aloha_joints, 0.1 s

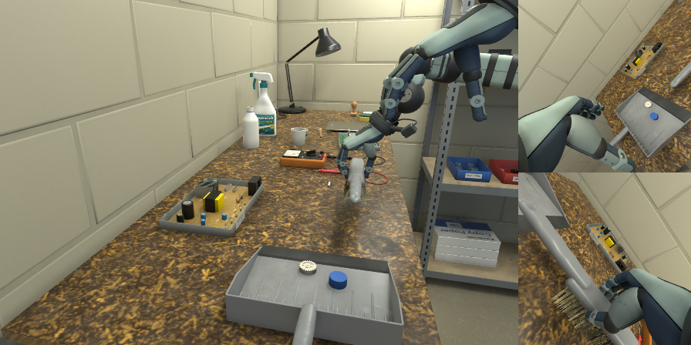R joints 95 27 93 98 80 29 -25, 551 -90 98, -1 -1 -100, 100 6 -1, 30, tips 13 15 104, 18 57 106, 4 57 105, -11 56 102. L joints 168 44 39 114 61 -18 -28, 470 260 312, 1 0 -100, -100 0 -1, 81, tips 13 10 103, 18 -89 104, 3 -89 105, -11 -90 102. Torso joints 731. Camera 555 720 394, 26 -90 -35, -96 -27 -2
[2.938, 0.769, 0.684, 1.996, 1.056, -0.307, -0.486, 1.00, 0.013, 0.010, 0.103, 0.018, -0.089, 0.104, 0.003, -0.089, 0.105, -0.011, -0.090, 0.102, 1.654, 0.471, 1.623, 1.714, 1.402, 0.503, -0.442, 0.37, 0.013, 0.015, 0.104, 0.018, 0.057, 0.106, 0.004, 0.057, 0.105, -0.011, 0.056, 0.102, 0.731]

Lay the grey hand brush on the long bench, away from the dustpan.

[2.938, 0.770, 0.684, 1.995, 1.056, -0.307, -0.487, 1.00, 0.013, 0.010, 0.103, 0.018, -0.089, 0.104, 0.003, -0.089, 0.105, -0.011, -0.090, 0.102, 1.739, 0.621, 1.486, 1.864, 1.306, 0.453, -0.432, 0.18, 0.016, 0.056, 0.086, 0.017, 0.031, 0.094, 0.003, 0.047, 0.100, -0.011, 0.049, 0.100, 0.731]
